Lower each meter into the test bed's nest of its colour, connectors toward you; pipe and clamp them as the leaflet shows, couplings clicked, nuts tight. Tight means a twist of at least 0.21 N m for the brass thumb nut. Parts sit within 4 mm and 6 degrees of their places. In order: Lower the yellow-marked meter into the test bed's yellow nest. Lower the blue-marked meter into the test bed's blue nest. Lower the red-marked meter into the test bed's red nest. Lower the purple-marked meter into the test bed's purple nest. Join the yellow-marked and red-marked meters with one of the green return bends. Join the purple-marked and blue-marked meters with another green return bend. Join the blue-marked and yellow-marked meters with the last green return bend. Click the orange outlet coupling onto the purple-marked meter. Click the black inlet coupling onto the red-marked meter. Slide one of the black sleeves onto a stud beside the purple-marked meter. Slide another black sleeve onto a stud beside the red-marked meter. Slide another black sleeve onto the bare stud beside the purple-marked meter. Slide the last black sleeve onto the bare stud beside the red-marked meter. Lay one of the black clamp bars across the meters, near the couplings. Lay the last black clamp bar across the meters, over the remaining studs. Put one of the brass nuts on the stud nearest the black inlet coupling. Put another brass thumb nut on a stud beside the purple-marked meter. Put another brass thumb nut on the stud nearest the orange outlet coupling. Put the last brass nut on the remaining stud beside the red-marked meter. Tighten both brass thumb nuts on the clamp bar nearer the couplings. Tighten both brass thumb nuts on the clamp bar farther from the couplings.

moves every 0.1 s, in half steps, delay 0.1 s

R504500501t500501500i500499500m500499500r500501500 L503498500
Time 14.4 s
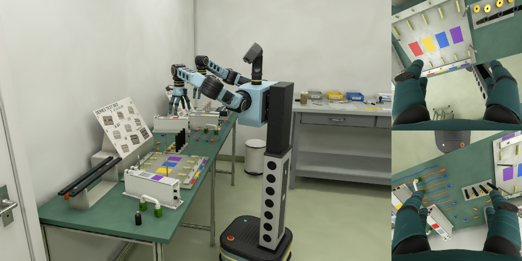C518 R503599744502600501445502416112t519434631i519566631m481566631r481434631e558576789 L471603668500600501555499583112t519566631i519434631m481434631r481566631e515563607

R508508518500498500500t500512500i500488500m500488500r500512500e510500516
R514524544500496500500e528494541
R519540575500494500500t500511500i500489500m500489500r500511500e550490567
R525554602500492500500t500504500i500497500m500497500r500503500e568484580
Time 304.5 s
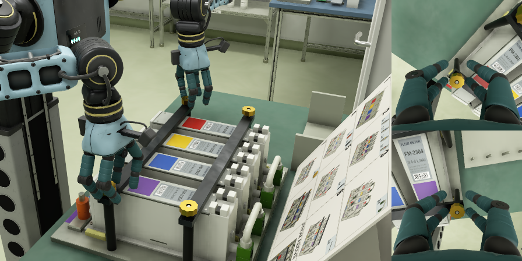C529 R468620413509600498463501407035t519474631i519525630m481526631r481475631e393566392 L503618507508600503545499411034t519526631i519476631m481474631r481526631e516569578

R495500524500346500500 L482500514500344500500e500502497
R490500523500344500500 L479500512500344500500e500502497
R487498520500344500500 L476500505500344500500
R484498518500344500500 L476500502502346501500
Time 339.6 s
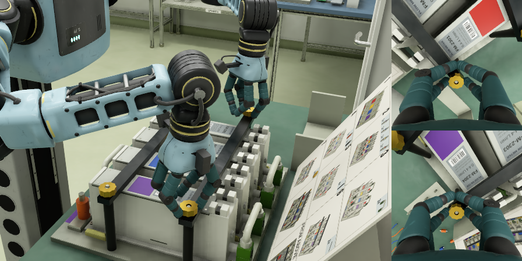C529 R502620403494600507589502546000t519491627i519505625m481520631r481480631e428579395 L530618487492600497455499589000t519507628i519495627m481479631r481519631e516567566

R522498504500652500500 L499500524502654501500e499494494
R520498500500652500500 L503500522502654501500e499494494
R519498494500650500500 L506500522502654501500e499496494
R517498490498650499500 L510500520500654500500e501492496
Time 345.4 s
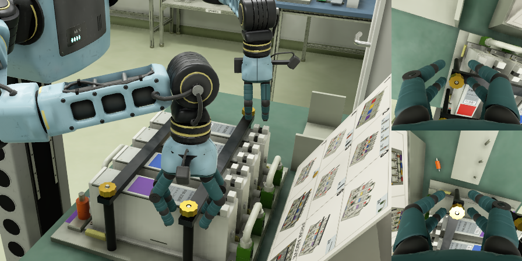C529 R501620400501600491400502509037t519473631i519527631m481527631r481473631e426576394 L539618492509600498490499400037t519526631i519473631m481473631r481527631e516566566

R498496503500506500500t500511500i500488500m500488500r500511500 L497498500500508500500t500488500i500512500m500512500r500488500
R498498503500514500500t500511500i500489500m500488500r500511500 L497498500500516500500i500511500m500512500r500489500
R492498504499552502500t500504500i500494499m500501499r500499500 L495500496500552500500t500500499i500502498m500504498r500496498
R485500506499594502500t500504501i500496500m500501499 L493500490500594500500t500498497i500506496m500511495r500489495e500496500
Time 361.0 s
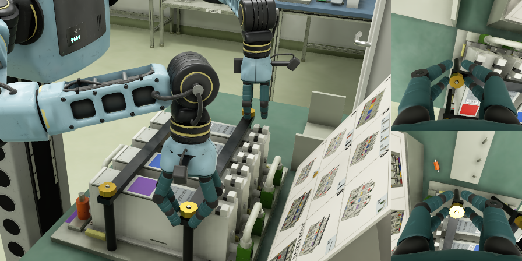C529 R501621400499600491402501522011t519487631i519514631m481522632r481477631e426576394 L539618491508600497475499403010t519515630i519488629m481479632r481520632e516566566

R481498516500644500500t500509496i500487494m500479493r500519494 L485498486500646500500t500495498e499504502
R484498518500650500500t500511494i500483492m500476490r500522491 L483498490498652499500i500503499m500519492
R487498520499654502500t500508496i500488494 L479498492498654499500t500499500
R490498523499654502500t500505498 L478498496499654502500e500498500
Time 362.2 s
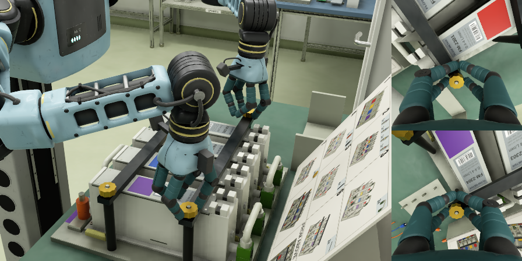C529 R502621403493600506581502558000t519494628i519506627m481519632r481480631e427580395 L531618487493600496446500584000t519510627i519496626m481480631r481520631e516567566

R519498504501652498500e502504501 L498498526502654501500
R520498500501652498500e502502501 L502498524500654500500
R518498496500654500500 L506498522500654500500
R516498492500654500500 L510498520500654500500
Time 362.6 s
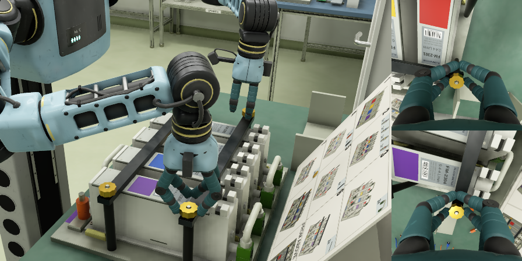C529 R503621403501600510596502470000t519494628i519506627m481519632r481480631e427581395 L529618491492600504535499594000t519510627i519496626m481480631r481520631e516567566

R514498488500654500500 L514498518500654500500
R511498486498654499500 L516498515500654500500e501490496
R508498483498654499500 L517498510500656500500
R503500482498654499500e503504502 L521498506501656498500
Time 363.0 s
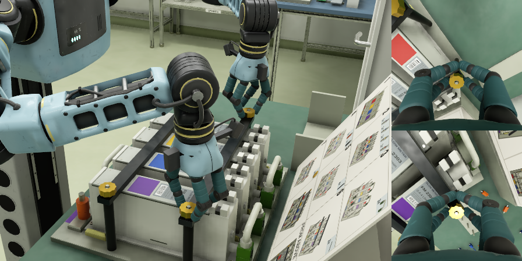C529 R504621401507600506543502410000t519494628i519506627m481519632r481480631e427582395 L531618495497600508593500538000t519510627i519496626m481480631r481520631e516566565

R499498482498654499500 L520498500501656498500
R493498482498652499500 L520498497500654500500
R490498483500652500500 L518498493500654500500
R488498486500652500500 L516498489498654499500
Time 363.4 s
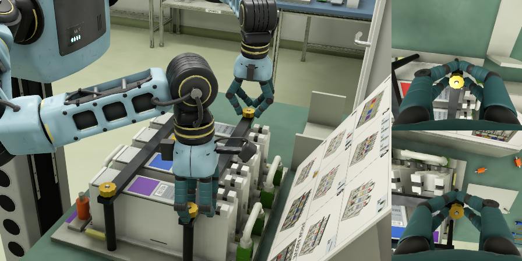C529 R503621400509600499473501404000t519494628i519506627m481519632r481480631e427582395 L534618496503600508594500466000t519510627i519496626m481480631r481520631e516565565

R486498489500646500500 L512498487498648499500e502498501
R486498495498608499500 L507498490498608499500e500496500
R491498498498564499500 L502498494500564500500
hold
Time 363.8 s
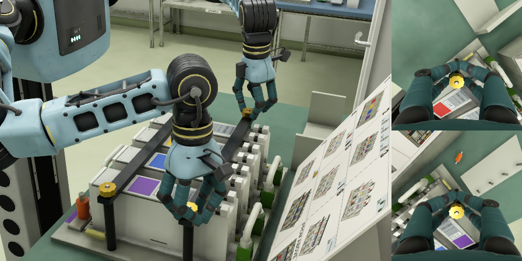C529 R502621399506600493414502450000t519494628i519506627m481519632r481480631e428584396 L538619494508600503543500410000t519510627i519496626m481480631r481520631e516565565

hold
hold
hold
hold
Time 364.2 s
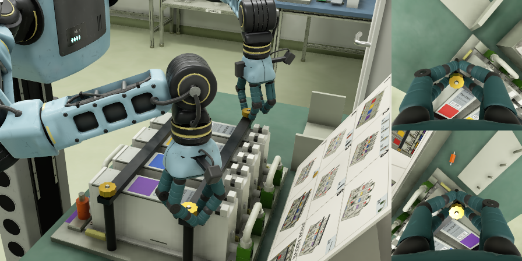C529 R502621399505600492408502461000t519494628i519506627m481519632r481480631e428585396 L538619494508600503533500405000t519510627i519496626m481480631r481520631e516564565

R500498503500498500500 L498498503498498499500
R502498504500488500500t500501499i500496498m500481493r500518494 L496498505500488500500t500501500i500498500m500515494r500485494
R505498506500452500500t500491502i500508502m500493497r500506498e504490498 L496498509500454500500t500509503i500488504m500505498r500495498
R509498512500410500500t500481503i500519504m500505499r500495500 L490498513500414500500t500516504i500479505m500495500r500505500
R511496516500376500500t500480503i500521504m500508499r500492500 L488498516500382500500t500516503i500479505m500493500r500507500
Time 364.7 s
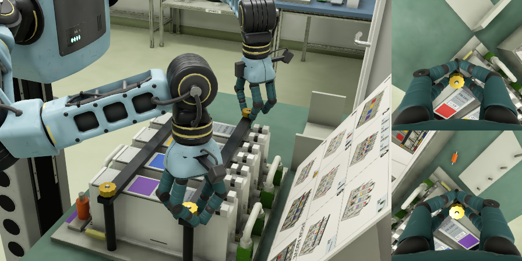C529 R502621400506600493417501444009t519486630i519511629m481521632r481479631e428584396 L538619495508600504549499413013t519517630i519488628m481479631r481521631e516564565

R511496518500360500500t500486501m500508499r500492499 L484498515500366500500m500492500r500508500e500502497
R507496520500356500500t500494500r500494500 L482498514500362500500i500492501m500495500r500505500e500502497
R504498521500354500500m500502500r500498500 L480498510500360500500r500502500e500500497
R500500523500354500500 L480498507500360500500
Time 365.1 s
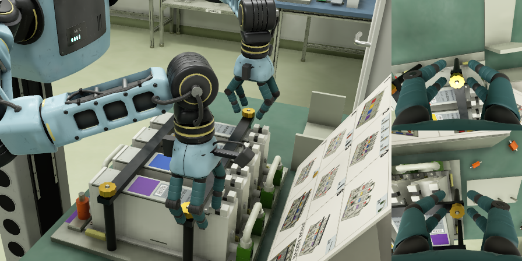C529 R503621400509600498469501405037t519473631i519526631m481528631r481472631e427583396 L534618496504600508591499459037t519527631i519474631m481472631r481528631e516565565

R498500523501354498500 L478498503500360500500
R493498522501354498500 L478498499500360500500m500501500
R490498520501354498500 L481498496500360500500
R487498518500354500500 L483500492500360500500e500504497
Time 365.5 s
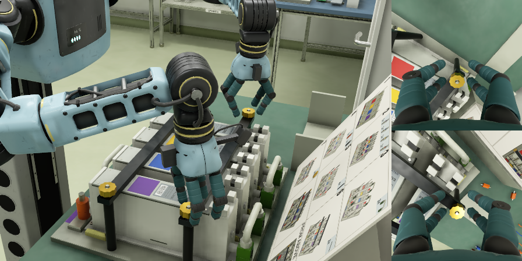C529 R504621402507600506554501416038t519473631i519527631m481528631r481472631e427582395 L530618494498600508591499541039t519528631i519473631m481472631r481528631e516566565

R484498515500354500500e506490499 L484500491500360500500e500504497
R480498513500354500500 L487500488499358502500e501500496
R478498509500354500500 L489500484499358502500
R476498505500354500500 L493500482499358502500
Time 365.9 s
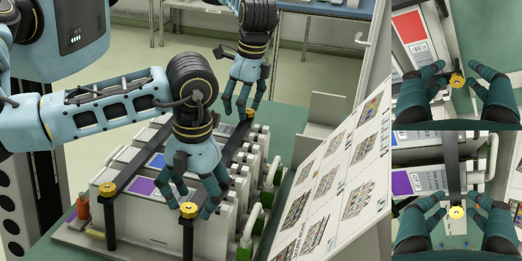C529 R503621403501600509598501478038t519473631i519527631m481528631r481472631e427580395 L529618491492600504538499592039t519528631i519473631m481473631r481528631e516566565

R477498500500354500500 L496500482500360500500
R478498496500354500500 L500498483500360500500
R480498493499354502500 L504498485500360500500e500504500
R483498490499354502500 L508498486498360499500e500496503
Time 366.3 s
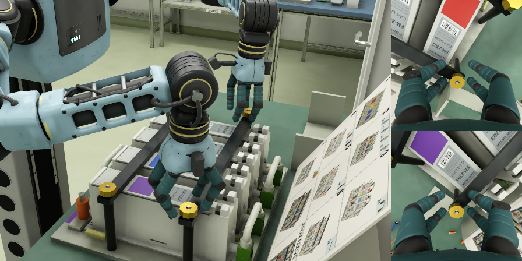C529 R502621403495600507585501553038t519473631i519527631m481528631r481472631e427580394 L530618487491600498464498593039t519528631i519473631m481473631r481528631e516568565

R487498488499354502500e506488499 L511498488498360499500
R489498484500354500500 L514500491498360499500
R492498484499354502500 L516498495498360499500
R495498484499354502500 L517498498498358499500
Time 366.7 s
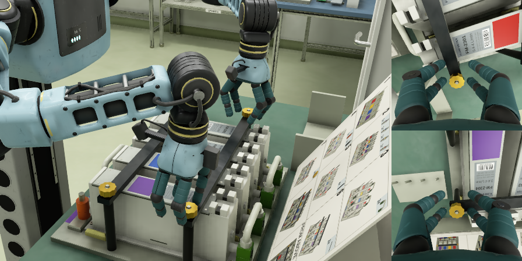C529 R501621402491600502532501595038t519473631i519527631m481528631r481472631e427578394 L533618485495600494415499552039t519528631i519473631m481473631r481528631e516567565

R500498483499354502500 L517498500498358499500
R504498485500354500500 L518498503498358499500
R506498485500362500500 L515498506500366500500e500498497
R506498489500398500500 L511498506500402500500e500494497
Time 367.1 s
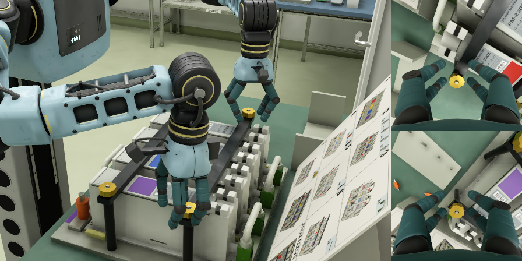C529 R500621401492600494447501585038t519473631i519527631m481528631r481472631e427577394 L537618486502600492405499470039t519528631i519473631m481473631r481528631e516567566

R502498494498440499500
R500498500498474499500 L502500504498476499500
hold
hold
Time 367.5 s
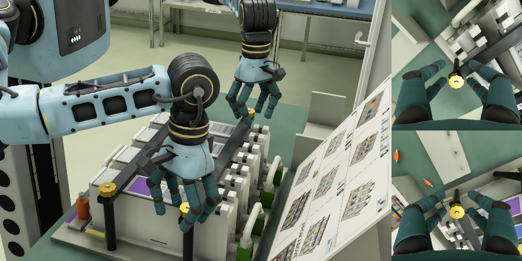C529 R500621401495600492427501569038t519473631i519527631m481528631r481472631e427577394 L538618487504600492415499448039t519528631i519473631m481473631r481528631e516566565

hold
R498500503500502500500t500506500i500494500m500494500r500506500 L498498503500502500500t500494500i500506500m500505500r500494500
R498500503500506500500t500512500i500488500m500488500r500512500 L499498502500506500500t500488500i500512500m500511500r500488500
R498500503500508500500t500512500i500487500r500512500 L499498502500508500500i500512500m500511500
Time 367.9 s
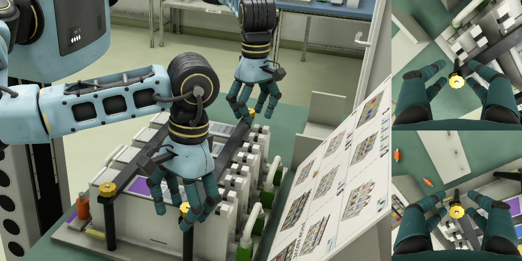C529 R500621401495600492427501569029t519477631i519523631m481524631r481476631e427577394 L538618487504600492415499448030t519523631i519477631m481476631r481524631e516566566

R498498503500516500500t500511500i500489500m500488500r500512500 L497498500500514500500t500489500i500511500m500511500r500488500
R494498508500548500500t500500499i500498498m500497498r500504498 L493498500500544500500t500501500i500501499m500502499r500497499
R492500511500586500500t500501498i500494496m500490496r500511495 L488500499500578500500t500499498i500505497m500508496r500491496
R492500517500616500500t500505496i500488493m500483492r500518492 L483500500500608500500t500496496i500510494m500515493r500484492
